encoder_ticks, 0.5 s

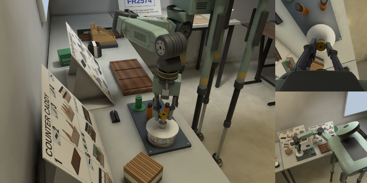R joints -19 105 -87 84 -76 94 40, 488 505 122, 0 0 -100, -90 44 0, 30. Torso joints 580. Base. Camera 748 1069 612, -23 -80 -55, -96 27 2
1827,3238,1058,3001,1187,3122,2509,30,580,0,0,2048

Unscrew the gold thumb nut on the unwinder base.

1823,3205,1096,2999,1151,3158,1786,20,580,0,0,2048
